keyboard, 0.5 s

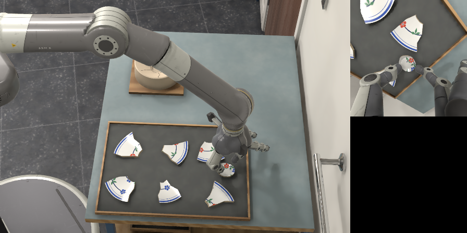R 162 1500 971, 0 100 0, 82 0 57, 33, tips 0 -29 176, 30 124 157, 0 27 178, -30 124 157. Base. Camera 2359, 0 79 61, 100 0 0

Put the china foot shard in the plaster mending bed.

> a1 f9 w1
